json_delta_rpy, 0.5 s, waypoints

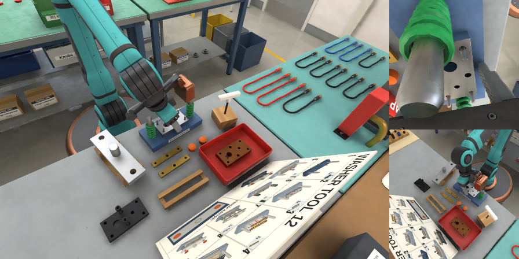R 470 138 42, -5 36 -93, -99 -14 0, 68. Camera 892 -63 575, -51 37 -77, 52 85 6

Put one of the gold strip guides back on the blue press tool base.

{"arm": {"position": {"x": 2.2, "y": -0.6, "z": 49.0}, "rotation": {"roll": -0.5, "pitch": -0.2, "yaw": 0.0}, "grip": 0.27}}
